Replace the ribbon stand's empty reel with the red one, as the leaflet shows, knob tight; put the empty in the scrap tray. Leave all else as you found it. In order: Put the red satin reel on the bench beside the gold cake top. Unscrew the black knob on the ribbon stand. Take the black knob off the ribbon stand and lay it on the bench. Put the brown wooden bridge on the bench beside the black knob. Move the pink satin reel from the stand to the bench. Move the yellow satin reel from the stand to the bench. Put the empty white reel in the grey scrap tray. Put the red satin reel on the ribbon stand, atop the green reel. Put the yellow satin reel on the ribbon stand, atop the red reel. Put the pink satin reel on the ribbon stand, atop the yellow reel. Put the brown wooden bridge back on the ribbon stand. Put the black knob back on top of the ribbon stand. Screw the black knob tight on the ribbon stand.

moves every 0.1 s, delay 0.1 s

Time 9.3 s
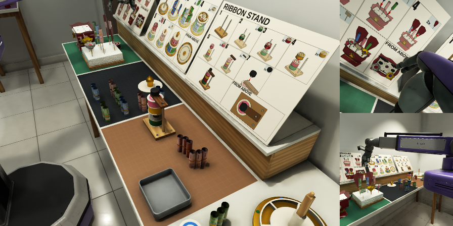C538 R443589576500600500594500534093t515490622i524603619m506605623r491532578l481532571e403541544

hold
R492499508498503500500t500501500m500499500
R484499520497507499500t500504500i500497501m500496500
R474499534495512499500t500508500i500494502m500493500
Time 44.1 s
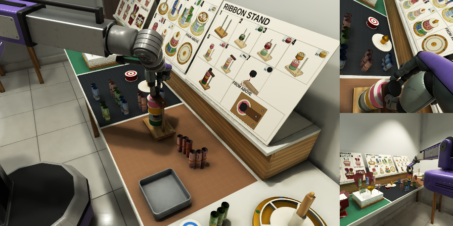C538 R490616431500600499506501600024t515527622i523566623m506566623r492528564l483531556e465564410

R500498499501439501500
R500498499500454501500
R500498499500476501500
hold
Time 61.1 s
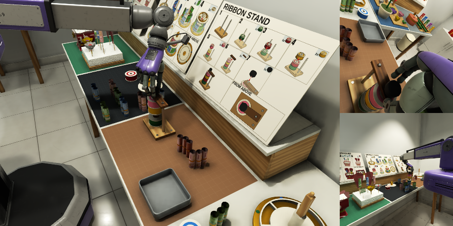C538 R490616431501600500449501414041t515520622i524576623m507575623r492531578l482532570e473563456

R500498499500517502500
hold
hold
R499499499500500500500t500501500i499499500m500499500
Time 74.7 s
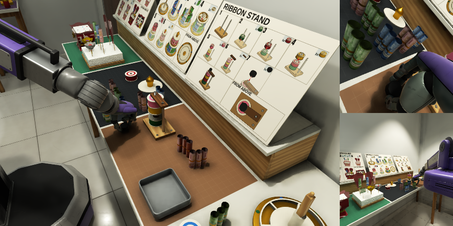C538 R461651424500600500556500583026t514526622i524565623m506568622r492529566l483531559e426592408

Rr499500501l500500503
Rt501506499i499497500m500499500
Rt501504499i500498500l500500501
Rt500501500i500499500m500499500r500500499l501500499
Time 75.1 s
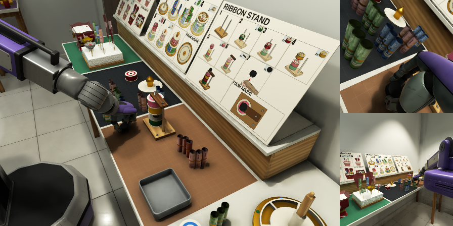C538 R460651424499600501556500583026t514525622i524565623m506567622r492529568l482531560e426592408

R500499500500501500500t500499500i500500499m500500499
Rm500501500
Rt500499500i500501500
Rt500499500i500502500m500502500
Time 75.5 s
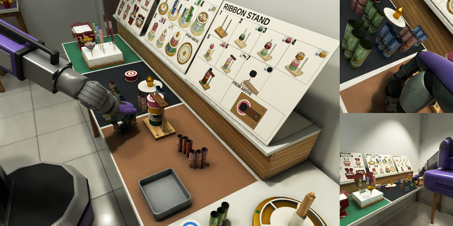C538 R460651424499600501557500582028t514524622i524566623m506568622r492529568l483530560e426592408

Rt500496500i500507500m500504500
R500499500500501500500t500493499i500510499m500508500r500500503l500500503
R500496500t501495500l500501506
R500486500500502500500i500505500l500501504
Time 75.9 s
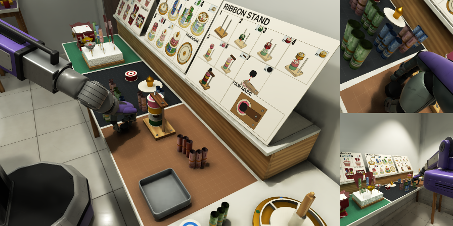C538 R461651424499600501557500582037t514521622i524572623m506573622r492529568l482530560e426592408

R499473500500503499500r500501503l501500505
R499460500500505499500r500501503l500500505
R499451500500508500500r500501503
R500444501500509500500r499501503
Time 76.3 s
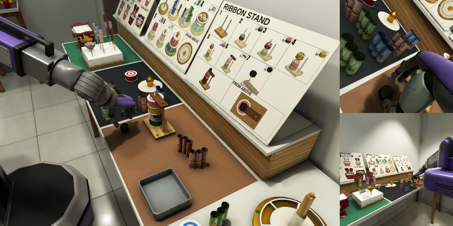C538 R460641424500600501561500580045t515518622i524577623m506577622r492530573l482530566e424584409

R503444501500510500500r499501503l501501502
R512446500500511500500l501501502
R524453499500512500500
R538465499500514500500r500500501l500501502
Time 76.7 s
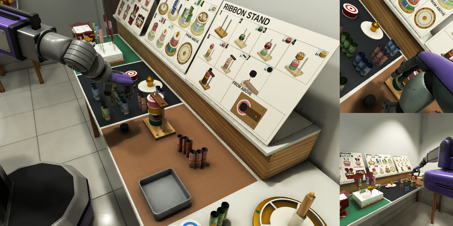C538 R462620424500600500571500570045t515518622i524577623m506577622r491531577l482531569e422566411

R549479499500514500500
R555490500500513500500
R554500500500512500500
R546512500500512499500
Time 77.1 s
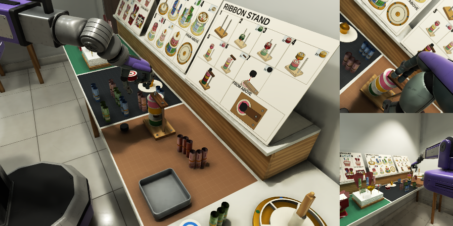C538 R480610424499600500583501556045t515518622i524577623m506577622r491531578l482532570e435558413

R534522499500510499500
R518527499
R506525499
R500515500
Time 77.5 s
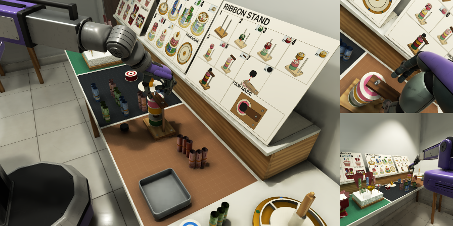C538 R494617424499600501589501545044t515518622i524577623m506577622r491531578l482532570e447564414

R499505500
hold
hold
Rt500503500i500494500m500499501
Rt500506500i500492500m500496501
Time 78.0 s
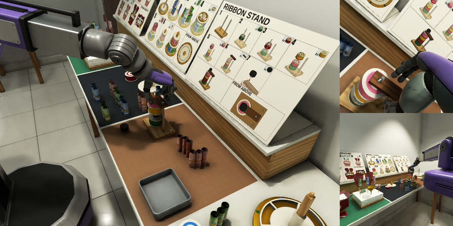C538 R494621424499600500589500545044t515518622i524577623m506577622r491531578l482532570e447567415

Ri500491500
Rt500505500i500492500m500495500
Rt500504500i500492500m500494500
Rt500505500i500492499m500494500
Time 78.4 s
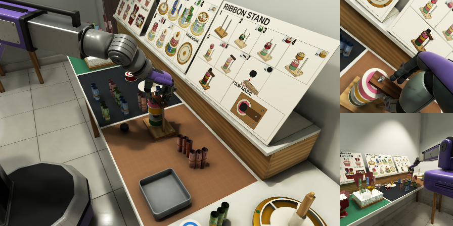C538 R494621424499600500589500545032t515523622i524567623m506573623r491531578l482532570e447567415

Rt500505500i500493499m500494500
Rt500500499i499499500m501494500
Rt500500499m501494500
Rm500494500
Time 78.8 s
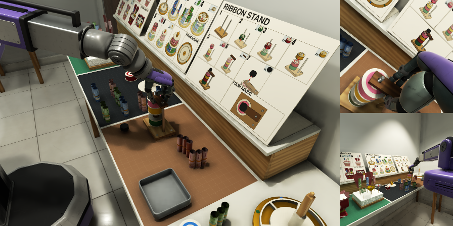C538 R494621424499600500589500545024t515525623i525563623m506565623r491531578l482532570e447567415

Rt500503500i500498500m500499500
Rt500508498i500496499m499497498r500500498l501500499
Rt501510498i499494499m500496498r500499496l502499496
hold
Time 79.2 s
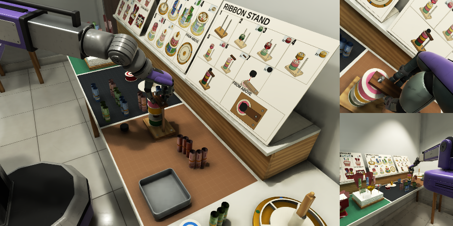C538 R494621424499600500589500545024t515525622i524563623m506563624r491531578l482532570e447567415

Rm500495498r500499496l502499496
Rr500499496l501499496
R499496500r500499496l501499496
R499491499r500499496l501500497
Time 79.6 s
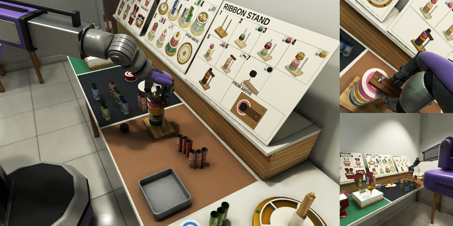C538 R494621424499600500589500545022t515525622i523562623m507563623r491530574l483530565e447567415

R499484499r500499496l501500498
R499479499r500499496l501501498
R494478496500503500500
R488481490500507500500t500509498i500495499r500500496l500501499
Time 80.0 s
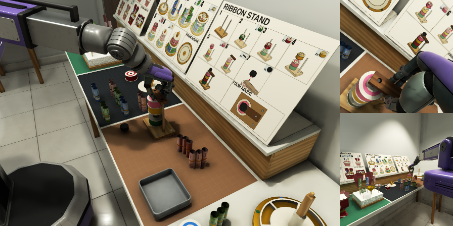C538 R494615424500600500589500545022t515525622i523562623m506562623r492529570l484530561e447563414

R478487481500512500500
R470494474500517500500
R465500471500520500500r500500497
R465503471500521500500
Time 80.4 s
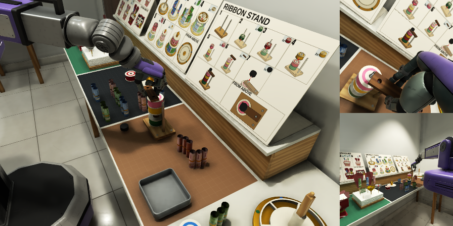C538 R487610417500600501595500531022t515525622i524562623m506562623r492529568l483531559e438559412

R470509474499522500500
R475515478499522500500
R481523484499521500500
R486530489499521501500
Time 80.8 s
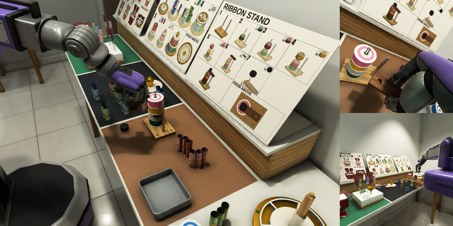C538 R475614407500600501600500502022t515525622i524562623m506562623r492529567l483531559e423561411

R492538494499521501500
R497544497500522500500
R500547500500521500500
R500548501499521500500
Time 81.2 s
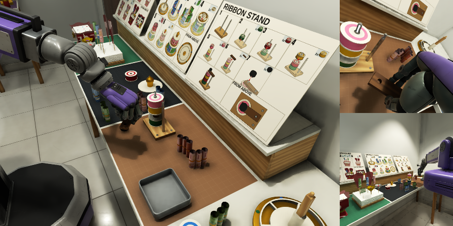C538 R471628403500600501596500473022t515525622i524562623m506562623r492529567l483531559e420573415

R500544501499519500500
R500538501499517500500
R500530501499512500500
R500523501
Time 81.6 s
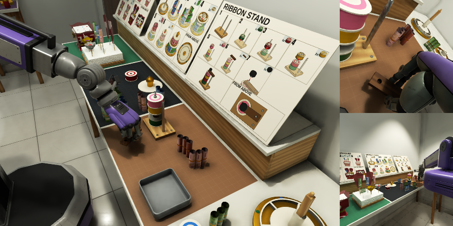C538 R471645403500600501586500448022t515525622i524562623m506562623r492529567l483531559e422587421

R499513500t502510498i499496499m500496499r500500497l501500500
R500505500
R500501500500500500500
hold
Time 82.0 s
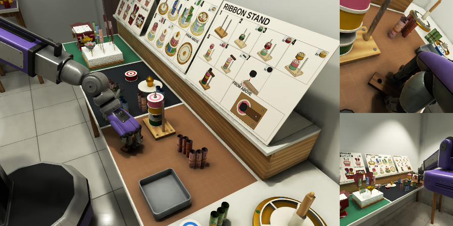C538 R471652404500600500583500444022t515525622i524562623m507562623r492529566l483531558e423593422

hold
Rt501506498i500497499m500498499r500500499l500500501
R499500500500501500500t500501500i500499500m500499500l500500501
Rt500499500i500501500m500501500r499500500l501500500
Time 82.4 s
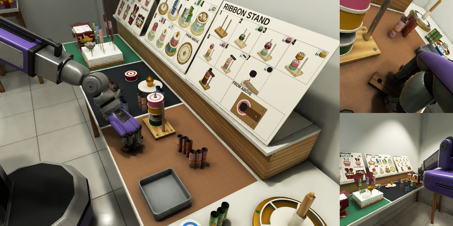C538 R471652404500600500583500444023t515525622i524562623m507563623r492529566l483531558e423593422

Rr499500500l501500500
Rt500499500i500501500m500501500r500500499
R500500499500501500500t500498500i500501500m500501500r500500499
Rt500495500i500504500m500504500
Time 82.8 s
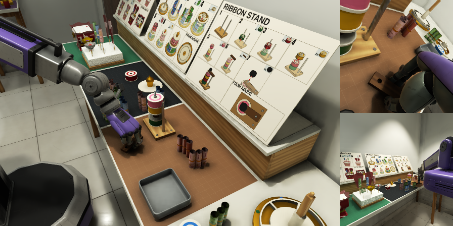C538 R470652404500600500582500443025t515524622i524563623m507564623r492529566l483531558e423593422

R500497500500501500500t500492500i500510500m500511499r500500503l500501504
R499487500501503498500t500489499i500512500m500514499l500500505
R499474500502506496500t500490500i500513500m500513500r499502509l499501509
R499460500503511494500t500491500i500512500m499510500l499501508
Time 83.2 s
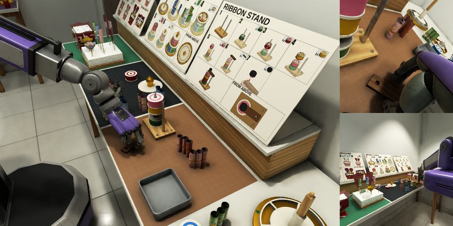C538 R471649403502600501580499440045t515515622i524574623m507576623r492529569l483531561e423591422

R499449500504515493500t500491500i500511500m499510500r499502506l500501505
R498444500505517492500t500491500i500511500m500510500r500501503l500501502
R499444501505518491500i500508499m500508500l500501502
R502448505505518491500t500497500r500500501l500501503
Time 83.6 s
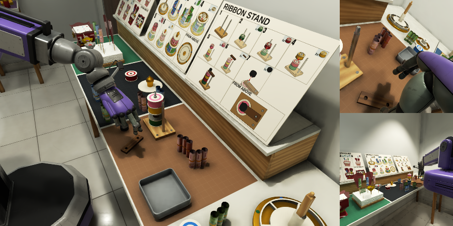C538 R470629404512599506566496425069t515504622i524588623m506588623r491531577l482532567e420577425

R507454510504519491500t500501500
R511465517504519491500
R514475522505518491500
R517486528505518491500
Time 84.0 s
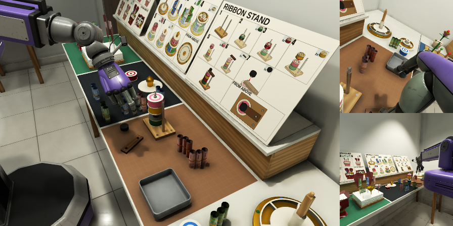C538 R474612409526596507544494410072t515504622i524591623m506591623r491531578l482533570e420564431

R521491533505518491500l500500501
R524496537505518491500
R525501538505518492500
R522513534504517492500
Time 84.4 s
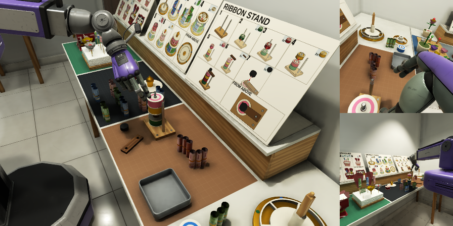C538 R483609422539592505520497402072t515504622i524591623m506591623r491531578l482532570e428563444

R517524528504514493500
R509531515503508496500
R503533505
R500528500
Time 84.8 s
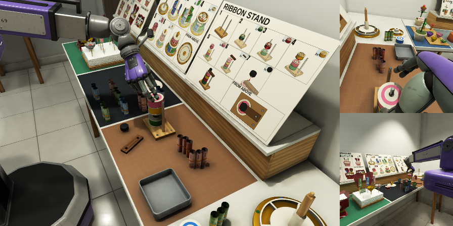C538 R489619431547588501503500400072t515504622i524591623m506591623r491531578l482532570e437570456

R499520499500500500500
R499511499
hold
hold
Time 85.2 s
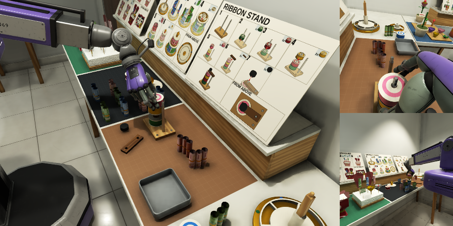C538 R489626431547588501503500400072t515504622i524591623m506591623r491531578l482532570e437578456

hold
Rt500504500i500497500m500497500
Rt500507500i500493500m500493500
Rt500510500m500490500
Rt500508500i500493500m500495500
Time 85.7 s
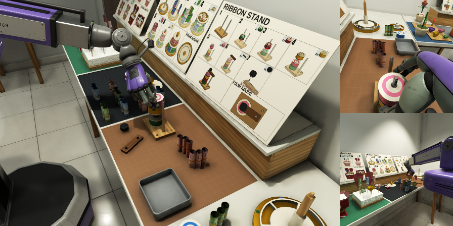C538 R489626431547588501503500400063t515509622i524586623m506587623r491531578l482532570e437578456

Rt500501500i500495500m500495500
hold
Rt501511498i499490500m500491498r500500498l501500499
Rt502530493i498482499m500484496r500499496l501499496
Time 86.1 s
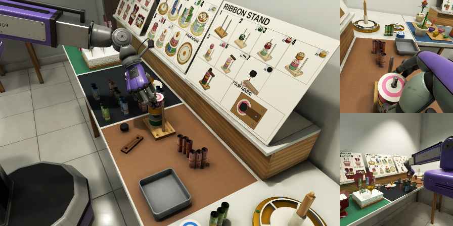C538 R489626431547588501503500400055t515511622i524581623m506581623r491531578l482532570e437578456

Rt503537489i498479497m500481494l502499496
Rt502530492i498483498m500485496r500499496l502499496
Rt502526494m500485497r500499496l502500496
Rt502519496i499487499m500489498r500499496l501499496
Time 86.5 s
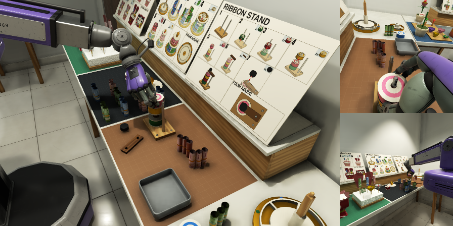C538 R489626431547588501503500400050t515514622i524578623m506579622r491530575l483531565e437578456

Rt501514497i499490499m500492499r500499496l501499496
R500498500t501508499i499493500m500495500r500499496l500499496
R499489500t500506499i499494500m500496500r500499496
R499477500t500504499i499495499r500499496l500501499
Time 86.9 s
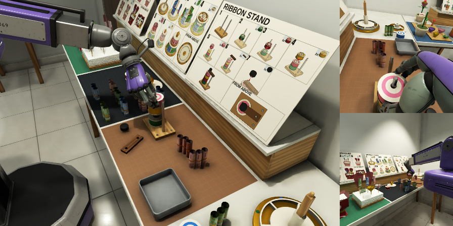C538 R489626431547588502503500400052t515513622i524579623m506579623r491529570l484530560e437578456

R499465500t500503499m500497499r500500498l500501502
R501459498500499499500t500502499i500496499r500501500l500501504
R509464485500495499500t500501499i500496500m500498499r500501502l500500505
R518474471500491500500m500498500r500501503l500500505
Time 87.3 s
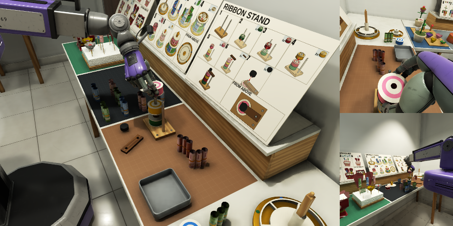C538 R489612431547588502504500400052t515512622i524579622m506579623r492529569l483531561e437568456

R526486457500487500500t500503500l500500505
R530494451500484500500t501508499i499495500m500496499r500501500l500501502
R532498447500483499500t501511499i499493500m500494499r500499496l501500498
R533499447500483499500t501509499i499494500m500495499l501500497
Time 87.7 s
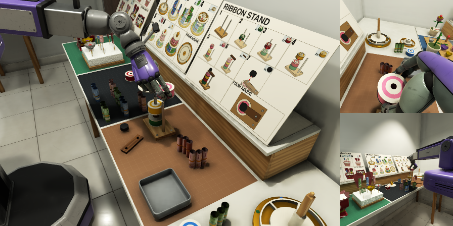C538 R500607414545589511523501403052t515512622i524579623m506579623r492530573l483531564e442562440

R532499447500484499500t500506499i500495500m500497500r500499496l501500497
R531499447499483499500t500504499i500496500m500498500r500500497
R531499447499483499500t500503499i500497500l500500501
R532500447500483499500m500498500r500501501l500500503
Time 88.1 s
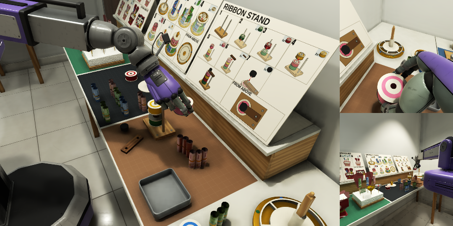C538 R513607394541589521545500411052t515512622i524579623m506579623r492529569l483531561e452562416

R532503447500483499500t500501500r500501502l500500504
R531507449500482499500r500501503l500501505
R528517454500483499500t500503500
R524528459500485499500t500503499
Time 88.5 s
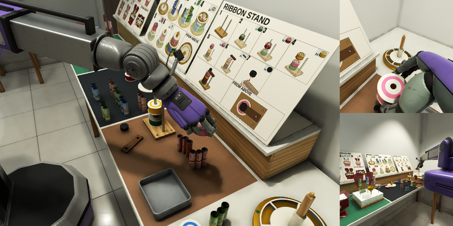C538 R526609374535589531565501424053t515511623i524579623m506579623r492530572l483531564e463564390

R517541470500491499500t500502499
R511552480r499500500
R505558491r499500501l500500502
R502558498
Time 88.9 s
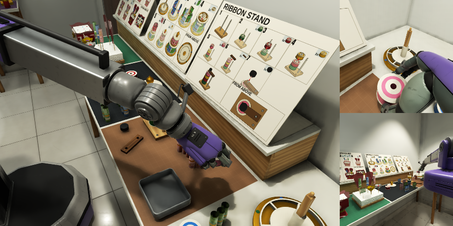C538 R532627362532588535573500432053t515511622i524579623m506579623r492530573l482532565e471577374

R499552500t500503500
R499543500t500505499r500500498l501500500
R499531500r500499497l501500499
R499522501t500503499
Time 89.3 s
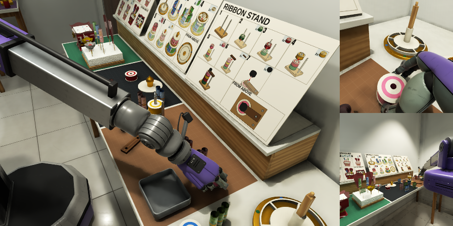C538 R532647362532588535573500432052t515512622i524579623m506579623r491531574l482531566e472596372

R500510501i499496500
R499503501r500500499
Rt500504499m500497499r500500499
Rt500508499i499494499m500495499r500500497l501500499
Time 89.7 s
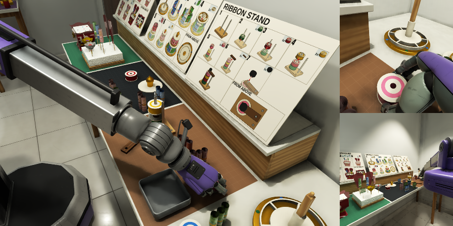C538 R533651362532588534573500432053t515512622i524579623m506579623r491530573l482531565e473601373

Rt501512498i499491499m500493498r500499496l501500497
Rt501513498r500499496l502500496
Rt500509499i499493500m500495499r500499496l501500496
R500499501t500506499i499494500m500496500r500499496l501500497
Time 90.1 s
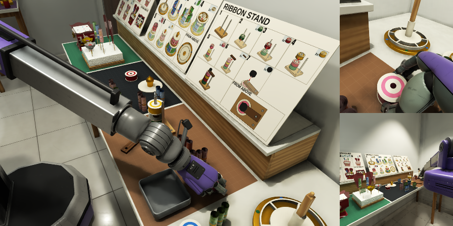C538 R532651362532588534573500432051t515513622i524579623m506578623r492529570l483531561e473601373

Rt500504499i499495500m500497500r500500497l501500499
Rt500503500i499496500m500498500l501500502
R499499501t500502500r500501501l500500504
Ri500496500m500498500r500501503l500500505
Rt500502500i500497500m500499500r500501503l500501505
Rt500501500i500499500r500500501l500500501
